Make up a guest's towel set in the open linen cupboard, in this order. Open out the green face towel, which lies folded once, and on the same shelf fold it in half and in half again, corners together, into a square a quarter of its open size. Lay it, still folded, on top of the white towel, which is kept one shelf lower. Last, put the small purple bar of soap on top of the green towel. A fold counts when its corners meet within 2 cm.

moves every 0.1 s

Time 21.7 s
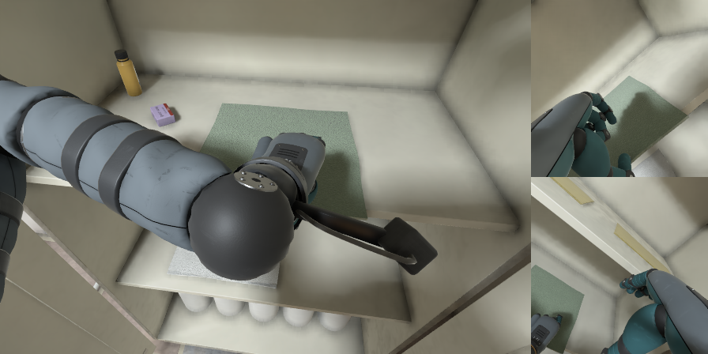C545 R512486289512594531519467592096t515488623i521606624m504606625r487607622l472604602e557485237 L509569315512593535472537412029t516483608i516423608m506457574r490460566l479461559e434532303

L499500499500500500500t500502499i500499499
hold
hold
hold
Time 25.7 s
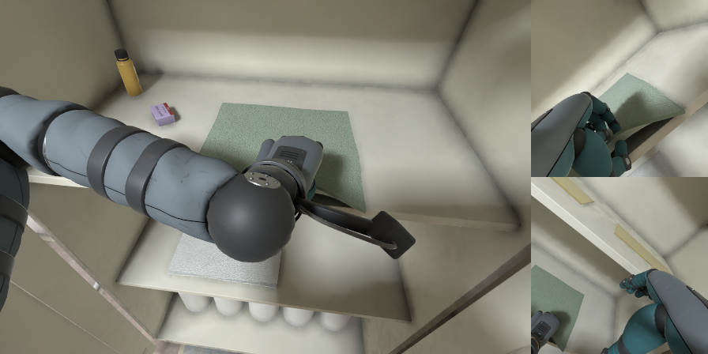C545 R512486289512594531519467592096t515488623i521606624m504606625r487607622l472604602e557485237 L510574321512593536472538412000t517466606i519448608m506456574r490460565l479461559e434535303

Lt501489494i502510493m500500497l501500497
L500496501499500500500t501490495m500500497r500500497l501500497
L500490506497500501500m500500497r500500497
L500485511496500501500m500500497r500500497l500500498
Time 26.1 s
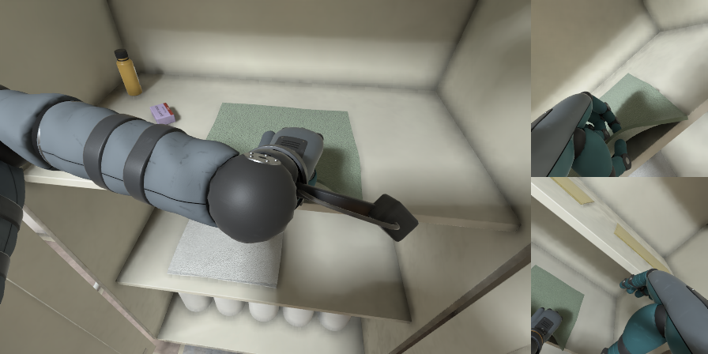C545 R512486289512594531519467592096t515488623i521606624m504606625r487607622l472604602e557485237 L510571323511594533471535411000t518465606i520448608m506455572r490460561l479461555e433534303

L500482513495500501500m500500497r500500497l500500498
L500481513495500502500m500500497l500500498
L500482512495500502500m500500497r500499497l500499498e499489497
L501487508496500501500m500500497l500499498
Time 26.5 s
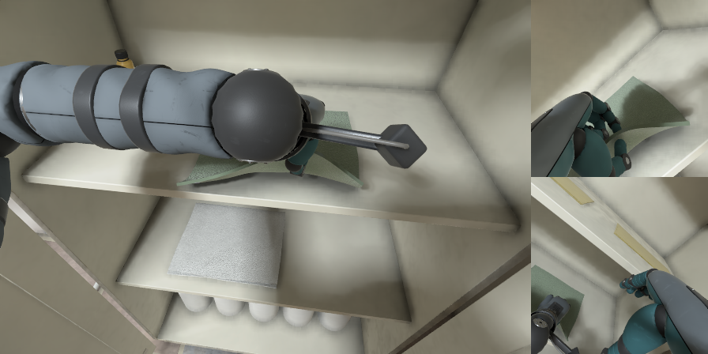C545 R512486289512594531519467592096t515488623i521606624m504606625r487607622l472604602e557485237 L510564328508596525471527408000t518465606i520448608m506454570r490459558l479460553e432531302

L500493503m500500497
Lm500500497r499499499l500499499
Lm500500497
L500500499m500500497r500499499l500499499
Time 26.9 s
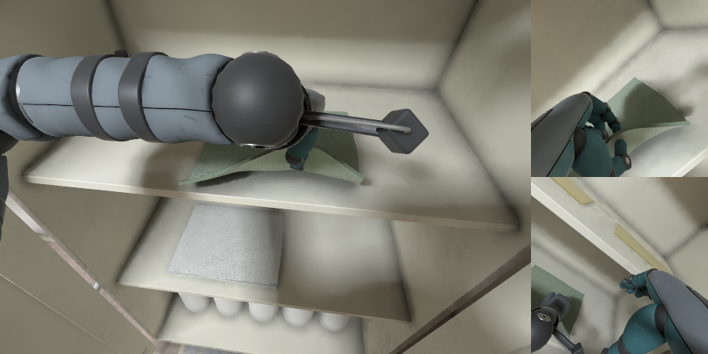C545 R512486289512594531519467592096t515488623i521606624m504606625r487607622l472604602e557485237 L510563329508597525471526408000t518465606i520448608m506453567r490459557l478459551e432530301

Lr500498499
Lm500501498
L500501500
Lm500501498
